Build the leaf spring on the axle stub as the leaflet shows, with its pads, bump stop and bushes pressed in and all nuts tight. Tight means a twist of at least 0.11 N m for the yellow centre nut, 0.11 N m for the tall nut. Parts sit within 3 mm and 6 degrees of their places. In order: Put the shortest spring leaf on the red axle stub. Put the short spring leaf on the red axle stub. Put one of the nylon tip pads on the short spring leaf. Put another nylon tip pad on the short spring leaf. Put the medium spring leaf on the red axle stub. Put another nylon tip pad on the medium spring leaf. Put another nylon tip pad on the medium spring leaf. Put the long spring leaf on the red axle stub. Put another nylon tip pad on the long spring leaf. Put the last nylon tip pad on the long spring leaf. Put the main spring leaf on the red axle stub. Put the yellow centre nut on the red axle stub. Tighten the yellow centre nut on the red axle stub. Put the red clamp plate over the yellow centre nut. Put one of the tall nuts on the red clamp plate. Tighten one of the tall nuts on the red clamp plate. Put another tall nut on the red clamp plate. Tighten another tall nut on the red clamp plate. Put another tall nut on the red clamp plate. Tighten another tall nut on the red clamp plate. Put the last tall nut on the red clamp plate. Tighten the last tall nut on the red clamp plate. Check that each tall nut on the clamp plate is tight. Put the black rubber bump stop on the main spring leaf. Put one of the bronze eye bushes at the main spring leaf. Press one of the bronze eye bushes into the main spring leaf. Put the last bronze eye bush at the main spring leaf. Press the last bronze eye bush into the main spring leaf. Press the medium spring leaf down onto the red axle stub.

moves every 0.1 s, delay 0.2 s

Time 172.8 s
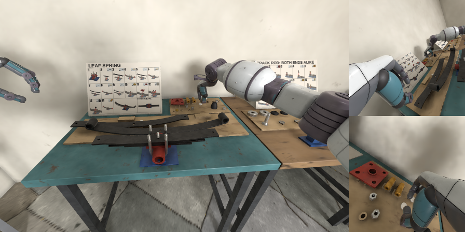C531 R539589447500600500492500600013t524534633i526582635m509554593e598543320 L370540358539589524448542426026t521465653i530419654m506419654e325530219 E496531

R501508499
R500509499
R499509499
R500506500
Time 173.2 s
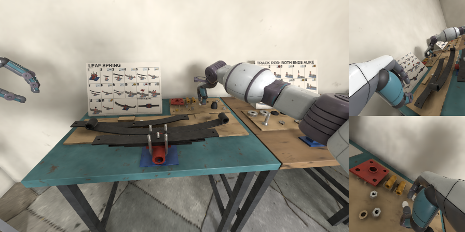C531 R539592446500600500492500600013t524534633i526582636m509554593e598544320 L370540358539589524448542426026t521465653i530419654m506419654e325530219 E496531

R500502500
hold
hold
Rt500502500i500498500
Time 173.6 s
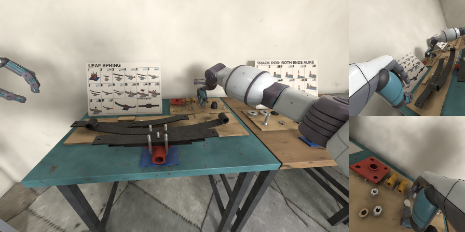C531 R539594446500600500492500600013t524534633i526582636m509554593e598546320 L370540358539589524448542426026t521465653i530419654m506419654e325530219 E496531

Rt500505500i501495500
R500500501i501495500
Ri501495500
Ri501495500
Ri500495500
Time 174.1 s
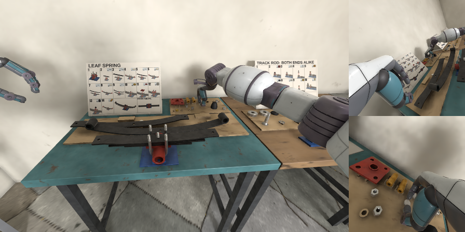C531 R539594446500600500492500600006t524539633i527577636m509554593e598546320 L370540358539589524448542426026t521465653i530419654m506419654e325530219 E496531

Rt500498500i500499500
Rt500501499i500498499m500500499
Ri500498498m500499496
Rt500504499i500496499
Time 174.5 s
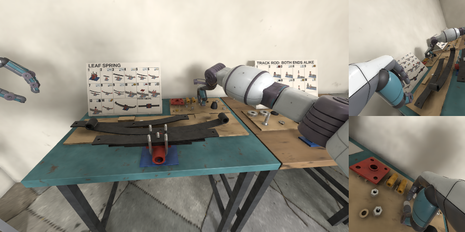C531 R539594446500600500492500600005t524538633i527574636m509554593e598546320 L370540358539589524448542426026t521465653i530419654m506419654e325530219 E496531

Rm500500496
Rm500500496
Rm500500496
R500501501i501496498m500500496
